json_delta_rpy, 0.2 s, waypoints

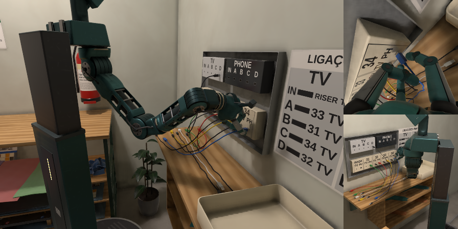R 304 -589 220, 60 -30 -74, -64 38 -67, 32, tips 0 29 106, 19 11 153, -19 11 152. Base. Camera -421 -826 493, 75 60 -30, 63 -78 1

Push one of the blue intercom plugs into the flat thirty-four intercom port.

{"arm": {"position": {"x": -7.2, "y": 6.7, "z": -6.8}, "rotation": {"roll": 0.0, "pitch": 0.0, "yaw": 0.1}, "thumb": {"thumb_x": 0.0, "thumb_y": -0.1, "thumb_z": -0.4}, "index": {"index_x": 0.3, "index_y": 0.5, "index_z": 0.1}, "middle": {"middle_x": 0.4, "middle_y": 0.1, "middle_z": -0.1}}, "base": {"forward": -0.1, "left": 0.0, "turn_left": 0.0}}
